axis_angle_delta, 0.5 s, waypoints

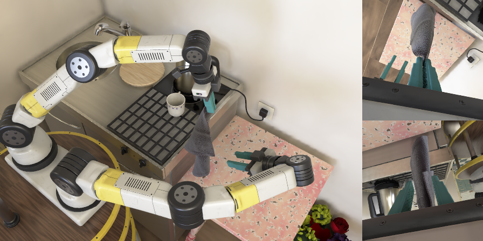R 480 -519 1022, 3 82 -57, -100 4 0, 38. L 502 -391 1190, 13 -16 -98, 95 31 7, 4. Camera -178 -810 2089, 49 40 -77, 62 -79 -1

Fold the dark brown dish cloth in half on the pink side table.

right position: 0.0 0.2 0.1
left position: -0.1 0.1 0.0; rotation: -0.04 0.35 0.94 0.1; gripper: 0.0
